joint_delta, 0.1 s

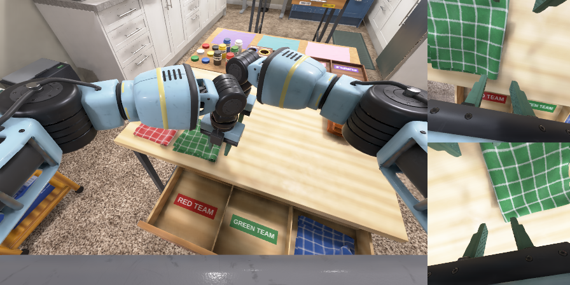R joints 112 11 -91 59 87 -80 -109, 631 -63 827, 3 6 -100, 39 92 7, 43. L joints 114 6 -96 81 83 -85 52, 515 -16 825, 3 6 -100, -40 -91 -7, 43. Torso joints 378. Base. Head 0 53. Camera 199 1 1272, 60 0 -80, 0 -100 0

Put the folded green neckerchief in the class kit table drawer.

R500503500503500501501500 L500498500499500499501500 B504510500
